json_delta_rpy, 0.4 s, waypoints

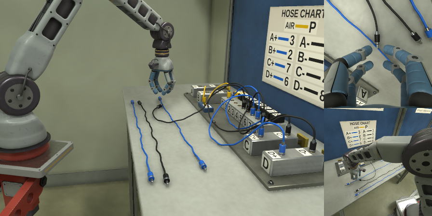R 740 -386 74, 1 0 -100, 34 94 0, 20, tips 18 -18 147, 18 18 146, -18 18 147, -18 -18 147. Base. Camera -469 -620 402, 93 18 -32, 19 -98 0

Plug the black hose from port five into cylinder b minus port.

{"arm": {"position": {"x": -30.2, "y": 2.8, "z": -27.3}, "rotation": {"roll": -0.1, "pitch": 0.5, "yaw": 0.5}, "grip": 0.26, "thumb": {"thumb_x": 0.0, "thumb_y": -7.4, "thumb_z": 0.0}, "index": {"index_x": 0.0, "index_y": 7.2, "index_z": 0.0}, "middle": {"middle_x": 0.0, "middle_y": 7.2, "middle_z": 0.0}, "ring": {"ring_x": 0.0, "ring_y": -7.3, "ring_z": 0.0}}}
